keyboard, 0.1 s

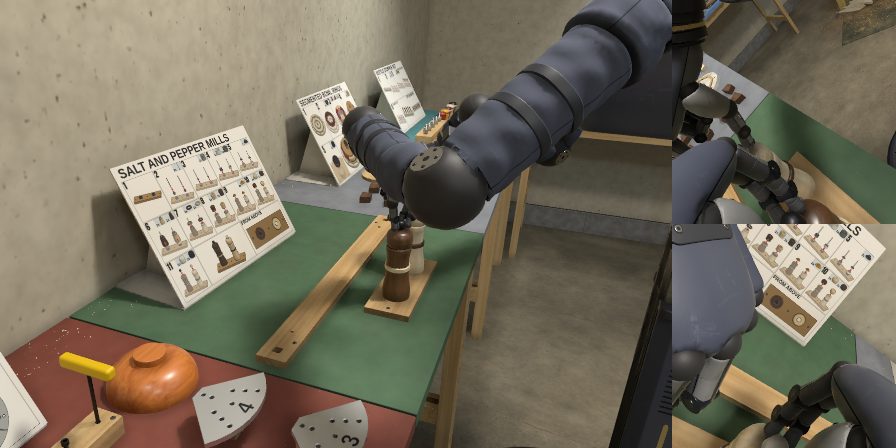R 172 402 1066, 0 100 0, -88 0 48, 14, tips 14 31 124, 25 59 126, 6 59 125, -10 43 56, -22 42 51. L 128 402 956, 0 100 0, -64 0 -76, 13, tips 15 -31 125, 25 -59 126, 6 -59 125, -10 -42 56, -22 -42 51. Base. Camera 579, 1 39 92, 100 -2 0

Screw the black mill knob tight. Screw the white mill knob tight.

R> q9 z5 thumb 0 -2 0 index 0 2 0 middle 0 2 0 L> f1 q9 z5 thumb 0 1 0 index 1 -2 0 middle 0 -2 0
